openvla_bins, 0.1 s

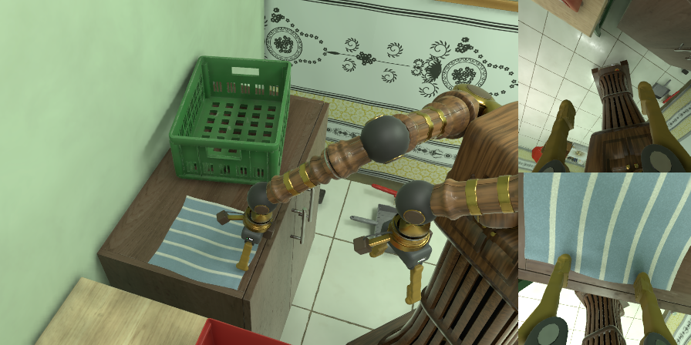R -23 192 1248, -15 64 75, 31 -69 65, 100. L 260 194 940, 2 70 72, -43 -64 63, 100. Camera 1048, -1 -69 -72

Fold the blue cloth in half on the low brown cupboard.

128 128 128 128 128 128 255 128 128 128 128 128 128 255
